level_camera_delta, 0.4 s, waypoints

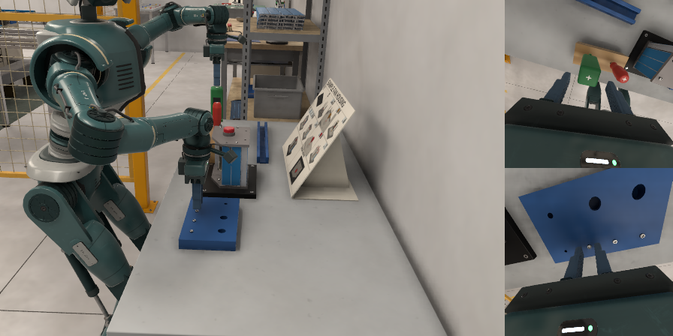R -118 535 1048, 0 100 0, -1 0 -100, 22. L -108 338 1567, 0 100 0, 7 0 -100, 66. Base. Camera 1390, 1 39 92, 100 -4 0

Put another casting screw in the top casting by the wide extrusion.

R500514500500499500500 L500500500 B500500500
